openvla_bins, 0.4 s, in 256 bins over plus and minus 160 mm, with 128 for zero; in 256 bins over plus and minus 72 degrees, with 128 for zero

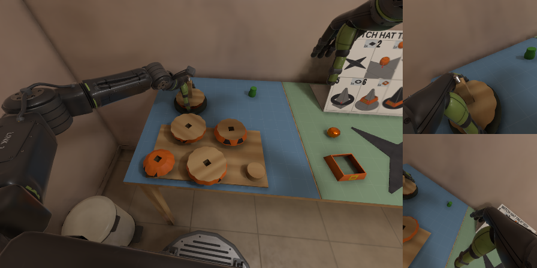R 288 -162 401, 0 62 78, 15 -78 61, 96, tips 15 -12 123, 21 106 124, 4 106 125, -13 107 122, -28 104 102. L -45 -157 728, 35 56 75, -9 82 -57, 96, tips 17 23 118, 21 -109 122, 4 -106 126, -11 -102 122, -28 -102 103. Base. Camera 511, 0 -62 -79

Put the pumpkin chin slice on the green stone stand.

128 128 128 128 128 128 255 128 128 128 128 128 128 128 128 128 128 128 128 128 128 128 128 121 118 128 128 128 255 129 139 120 129 115 119 128 114 119 127 110 119 128 117 119 128 128 128
